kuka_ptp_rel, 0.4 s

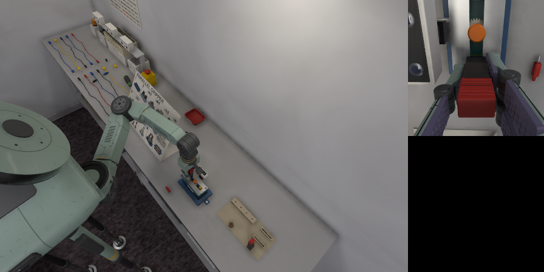R joints -41 102 76 126 72 94 9, 563 -154 100, 0 0 -100, -99 11 0, 21. Torso joints 611. Base. Camera 215 -531 1094, 45 39 -81, 68 -73 3

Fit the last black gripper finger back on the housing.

PTP_REL {A1 0.03, A2 0.01, A3 0.03, A4 -0.01, A5 0.05, A6 -0.02, A7 -0.01}
GRIP(34.4)
